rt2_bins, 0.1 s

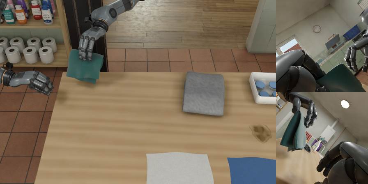R 626 -54 917, 9 65 -75, 10 75 66, 22, tips 16 28 124, 25 66 125, 6 66 125, -14 66 121. L 517 92 1000, 60 -23 -77, -72 27 -64, 8, tips 16 -32 124, 24 -55 126, 6 -58 125, -13 -49 120. Camera 1507 310 1803, -70 0 -71, 0 100 0

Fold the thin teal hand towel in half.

0 128 128 128 128 128 128 195 128 128 128 128 128 128 128 128 128 128 128 128 127 128 117 127 125 128 254 128 128 128 128 128 128 128 128 128 128 128 128
